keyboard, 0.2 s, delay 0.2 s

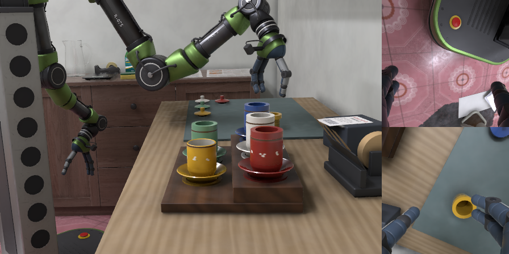R 215 196 1242, 0 100 0, -54 0 84, 73, tips 0 -46 146, 12 44 146, -12 45 146. L -509 630 1858, -15 95 -26, -55 -30 -78, 126, tips 0 75 145, 12 -74 147, -12 -74 147. Base. Camera 1114, -1 23 97, 100 3 0

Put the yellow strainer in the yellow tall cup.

R> d2 f13 w11 q1
